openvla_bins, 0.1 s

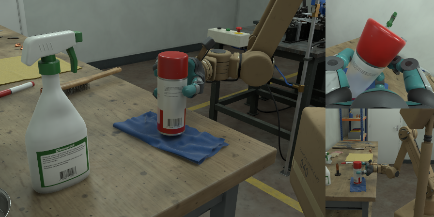R 5 -56 770, -65 29 -70, -76 -27 60, 59, tips 0 -66 119, 23 13 115, -23 13 116. Camera 1273, 2 -92 -39

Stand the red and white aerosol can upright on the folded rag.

128 131 129 128 128 128 83 128 128 128 128 128 128 128 128 128
